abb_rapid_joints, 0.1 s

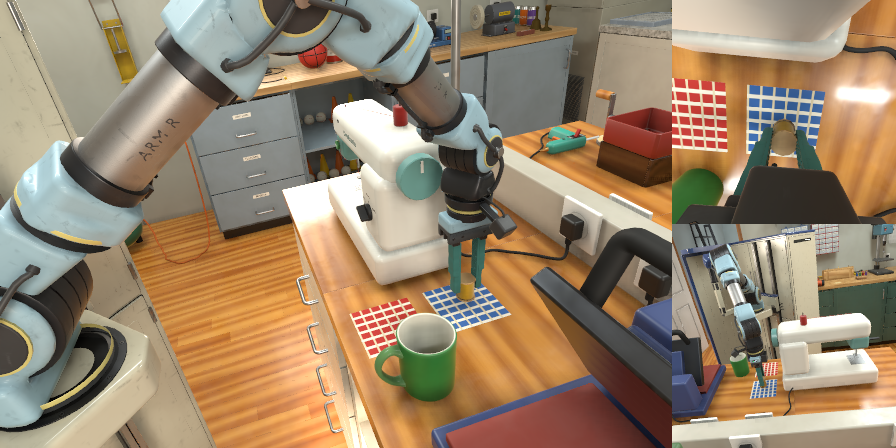R joints 49 47 20 94 -22 43 -63, 631 -460 47, 0 0 -100, 70 -71 0, 27. Torso joints 718. Camera 49 -609 525, 72 48 -50, 49 -86 -13
MoveAbsJ [49.1,46.8,20.4,94.3,-21.8,42.9,-63.3], vmax, fine, tool0;
g_MoveTo 26.8;
Set_torso [718.4];

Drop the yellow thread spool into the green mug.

MoveAbsJ [50.6,42.6,21.8,95.2,-20.2,46.3,-64.3], vmax, fine, tool0;
g_MoveTo 21.0;
